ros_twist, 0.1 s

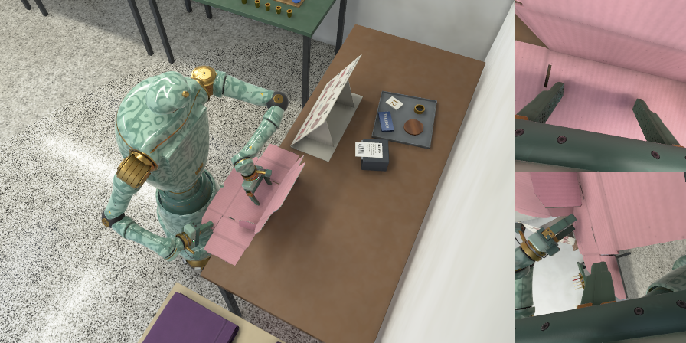R 323 -192 26, 30 89 -34, -4 -34 -94, 0. L 450 40 27, 38 0 -92, 1 -100 0, 100. Base. Camera 984 -718 1715, -31 42 -85, 87 48 -7

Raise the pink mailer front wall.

right_twist: {linear: {x: -0.222, y: 0.010, z: -0.020}, angular: {x: 0.44, y: -0.17, z: -0.45}}
right_gripper: {position: 0.000}
left_twist: {linear: {x: -0.009, y: -0.001, z: -0.037}, angular: {x: -0.03, y: 0.76, z: 0.01}}
left_gripper: {position: 0.100}
cmd_vel: {linear: {x: 0.000, y: 0.000}, angular: {z: 0.00}}
